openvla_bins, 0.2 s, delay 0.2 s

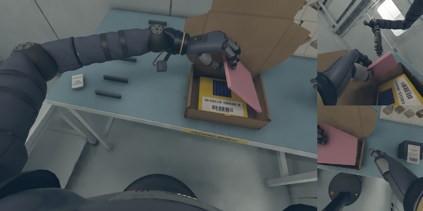R 392 -9 361, -55 66 52, 35 -38 85, 30, tips 56 104 75, 27 144 97, 4 153 102, -17 145 98, -40 122 85. L 202 -113 454, 73 47 49, -66 29 70, 6, tips 15 -37 123, 20 -58 125, 4 -58 124, -12 -56 120, -28 -56 110. Base. Head 7 58. Camera 1299, 0 -52 -85

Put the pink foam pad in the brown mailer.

128 128 128 128 128 128 78 128 128 128 128 128 128 128 128 128 128 128 128 128 128 128 124 137 147 130 131 133 0 128 128 128 128 128 128 128 128 128 128 128 128 128 128 128 128 128 128 128 128
